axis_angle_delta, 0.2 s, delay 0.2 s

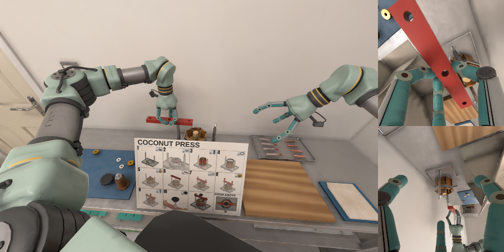R 630 -64 284, 0 56 -83, -86 42 28, 130, tips 0 -73 147, 63 36 147, -63 36 147. L 530 350 225, 0 0 -100, 94 34 0, 24, tips 0 30 146, 9 -13 141, -9 -13 141. Base. Head 26 40. Camera 105 39 636, 68 33 -65, 44 -90 0

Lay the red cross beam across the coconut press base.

right position: 0.0 0.0 0.0; gripper: 12.9; thumb: 0.0 0.0 -0.1; index: 0.0 0.0 0.0; middle: 0.1 0.0 0.0
left position: 6.0 -9.5 3.6; rotation: 0.04 -0.26 -0.97 1.6; gripper: 0.9; thumb: 0.0 -2.1 -0.8; index: -0.6 1.1 -0.5; middle: 0.6 1.1 -0.5
base: 0.0 0.0 0.0
